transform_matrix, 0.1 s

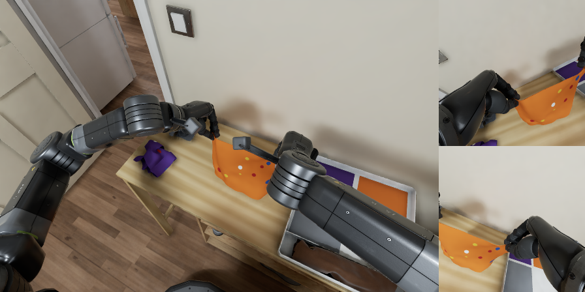R 517 -80 1116, 18 22 -96, 98 -8 17, 0, tips 16 42 125, 25 51 126, 7 46 125, -10 43 56, -22 41 51. L 521 106 1108, 15 -28 -95, -99 1 -16, 0, tips 15 -39 125, 25 -48 125, 7 -49 126, -10 -43 56, -22 -42 51. Base. Camera 182 -123 1613, 50 31 -81, 47 -88 -5
right matrix: 0.037 0.983 0.178 0.517 0.973 -0.076 0.217 -0.080 0.227 0.165 -0.960 1.116; gripper: 0.000; thumb: 0.016 0.042 0.125; index: 0.025 0.051 0.126; middle: 0.007 0.046 0.125; ring: -0.010 0.043 0.056; little: -0.022 0.041 0.051
left matrix: -0.054 -0.987 0.152 0.521 -0.961 0.010 -0.277 0.106 0.272 -0.161 -0.949 1.108; gripper: 0.000; thumb: 0.015 -0.039 0.125; index: 0.025 -0.048 0.125; middle: 0.007 -0.049 0.126; ring: -0.010 -0.043 0.056; little: -0.022 -0.042 0.051
base: 0.000 0.000 0.000

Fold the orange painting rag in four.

right matrix: -0.024 0.985 0.170 0.515 0.971 -0.018 0.237 -0.081 0.237 0.171 -0.956 1.114; thumb: 0.016 0.055 0.119; index: 0.022 0.044 0.124; middle: 0.006 0.040 0.122; little: -0.021 0.041 0.052
left matrix: -0.057 -0.985 0.162 0.519 -0.970 0.016 -0.242 0.109 0.236 -0.171 -0.957 1.113; thumb: 0.016 -0.054 0.120; index: 0.022 -0.042 0.123; middle: 0.006 -0.042 0.123; little: -0.021 -0.042 0.051
